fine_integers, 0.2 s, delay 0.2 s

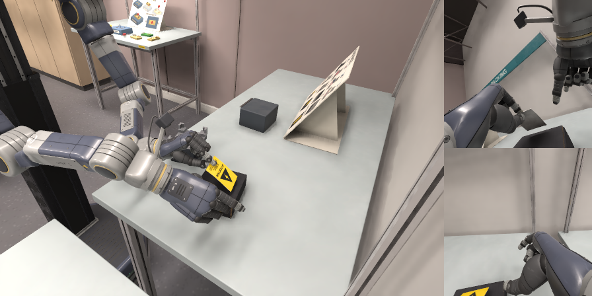R 735 -17 115, 29 66 -70, 95 -27 14, 49, tips 15 3 125, 15 90 125, 6 43 74, -10 40 66, -21 39 60. L 642 75 111, 89 18 -41, -36 -25 -90, 0, tips 15 -41 123, 17 -50 125, 6 -45 62, -10 -43 56, -22 -42 51. Base. Camera 914 -360 527, -40 71 -58, 86 50 3
73503,-1681,11544,-20304,-16272,-9753,4857,1524,330,12457,1516,9033,12521,639,4340,7440,-1000,3987,6615,-2089,3913,5952,64218,7479,11087,-17653,11958,-9672,0,1504,-4054,12348,1672,-5039,12528,638,-4535,6223,-987,-4306,5585,-2193,-4218,5055,0,0,0

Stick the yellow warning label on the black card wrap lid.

73153,335,10753,-20305,-16275,-9752,4837,1520,338,12459,1521,9007,12600,633,4356,7487,-1010,4032,6618,-2051,3917,5963,63784,7913,8946,-17225,11947,-10400,55,1954,-5331,11872,1880,-3799,12018,640,-4538,6215,-1010,-4250,5571,-2157,-4220,5044,0,-14,3
